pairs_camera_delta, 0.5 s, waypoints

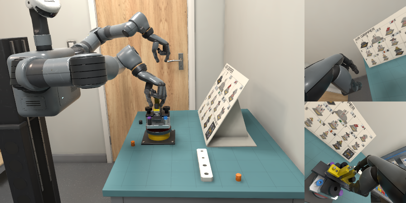R 15 8 1027, 2 100 9, 96 0 -27, 11, tips 16 27 123, 25 65 125, 6 44 70, -13 40 63. L 48 -217 1306, 6 96 28, -97 11 -19, 12, tips 17 -27 123, 25 -66 125, 6 -44 75, -13 -41 67. Base. Camera 467, -6 -96 -28

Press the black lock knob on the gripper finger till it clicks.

R: position x=-1 y=-17 z=-5 grip=+1 thumb thumb_x=-1 thumb_y=+1 thumb_z=+0 index index_x=+0 index_y=+0 index_z=+0 middle middle_x=+0 middle_y=+0 middle_z=+5 ring ring_x=+0 ring_y=+1 ring_z=+4 | L: position x=-1 y=+0 z=+0 rotation rx=+0.1 ry=-0.1 rz=-0.1 grip=-1 thumb thumb_x=-1 thumb_y=+0 thumb_z=+0 index index_x=+0 index_y=+0 index_z=+0 middle middle_x=+0 middle_y=+1 middle_z=+0 ring ring_x=+0 ring_y=+0 ring_z=+0 | base forward=+0 left=+0 turn_left=-0.1
